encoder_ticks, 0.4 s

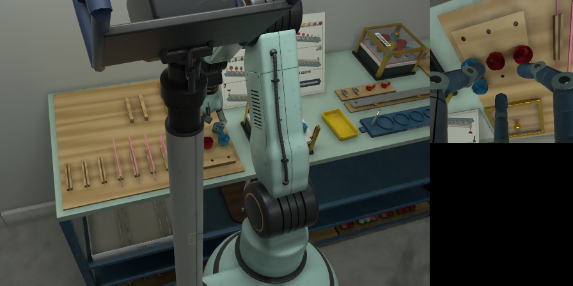R joints -2 18 119 -1 35 -41, 397 13 143, 0 -1 -100, 72 69 -1, 46, tips 0 -31 147, 27 16 147, -27 16 147. Torso joints 272. Base. Camera -389 317 1030, 60 -26 -75, -32 -94 7
2024,2251,3407,2033,2445,1585,46,0,-31,147,27,16,147,-27,16,147,272,0,0,2048

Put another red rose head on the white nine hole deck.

1970,2337,3393,2025,2371,1645,46,0,-31,147,27,16,147,-27,16,147,272,0,0,2048
